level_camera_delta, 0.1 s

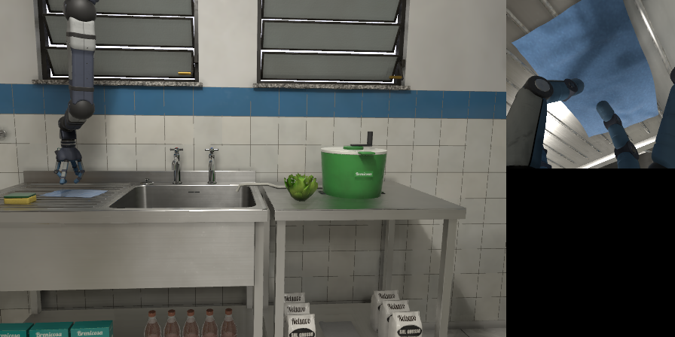R -814 274 1597, -1 100 1, 98 1 19, 28, tips 0 -22 146, 114 0 130, 0 22 147, -111 0 132. Base. Camera 1229, 0 13 99, 100 -1 0

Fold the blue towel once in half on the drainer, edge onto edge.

R512496500499519500501t500500500i501500499m500500500r497500497
